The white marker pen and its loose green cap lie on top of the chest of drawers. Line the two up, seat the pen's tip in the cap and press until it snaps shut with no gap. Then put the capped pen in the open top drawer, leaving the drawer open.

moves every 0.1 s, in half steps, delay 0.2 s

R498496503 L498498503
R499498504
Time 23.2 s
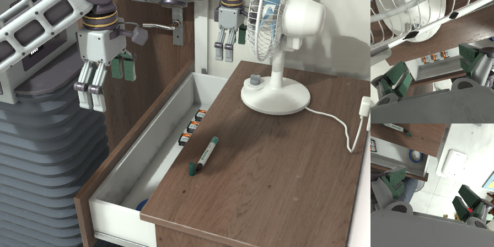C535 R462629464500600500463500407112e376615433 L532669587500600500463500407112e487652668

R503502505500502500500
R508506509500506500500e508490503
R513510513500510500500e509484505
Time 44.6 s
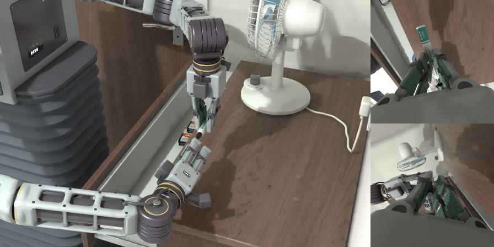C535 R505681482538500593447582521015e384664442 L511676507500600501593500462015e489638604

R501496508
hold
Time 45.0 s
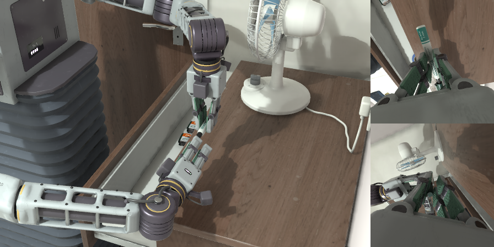C535 R506681484538501593447582521015e384664442 L511676507500600501593500462015e489638604

R499496504 L499496502
hold
R499496507
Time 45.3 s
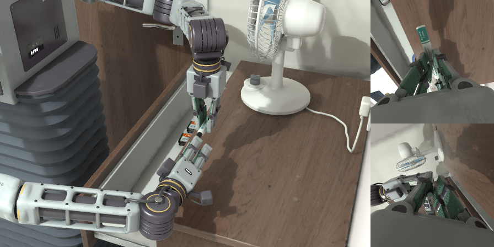C535 R506681484538501593447582521015e384664442 L511676507500600501593500462015e489638604

R499496507
R500496510
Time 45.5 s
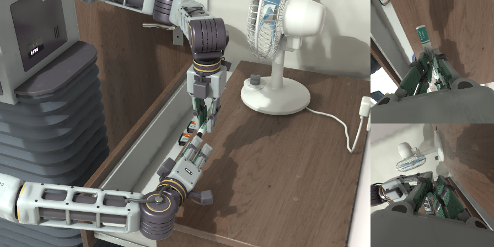C535 R506681484538501593447582521015e385664442 L511676507500600501593500462015e489638603

R500496510 L499496502
R500496510
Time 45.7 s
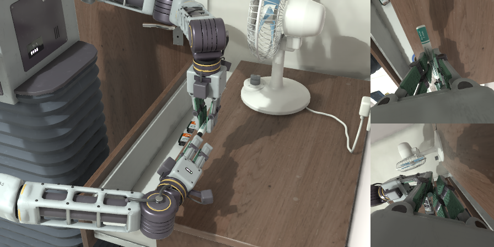C535 R506681484538501593447582521015e385664442 L511676507500600501593500462015e489638603

R499498507 L497496500
R501498508
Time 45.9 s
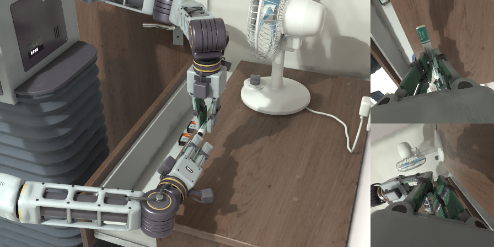C535 R506681485538500593447582521015e385665443 L511676507500600501593500462015e489638603

R500496510 L499496502
R501496511 L499496502
